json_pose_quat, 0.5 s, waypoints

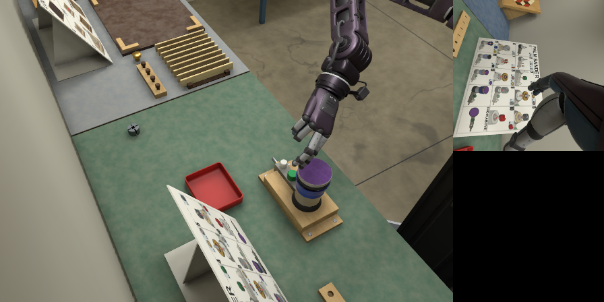R 511 -197 277, 55 -16 -82, 54 81 21, 81, tips 13 -11 103, 20 89 104, 5 89 105, -8 34 56, -18 33 50. Base. Camera 873 152 861, -31 -54 -78, -87 50 0
{"arm": {"position": [0.511, -0.197, 0.277], "rotation": [0.302, 0.305, 0.903, 0.012], "gripper": 0.081, "thumb": [0.013, -0.011, 0.103], "index": [0.020, 0.089, 0.104], "middle": [0.005, 0.089, 0.105], "ring": [-0.008, 0.034, 0.056], "little": [-0.018, 0.033, 0.050]}, "base": [0.000, 0.000, 0.000]}

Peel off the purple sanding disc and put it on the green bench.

{"arm": {"position": [0.455, -0.196, 0.240], "rotation": [0.031, 0.517, 0.856, 0.002], "thumb": [0.013, -0.010, 0.103], "ring": [-0.008, 0.034, 0.055], "little": [-0.017, 0.033, 0.050]}}
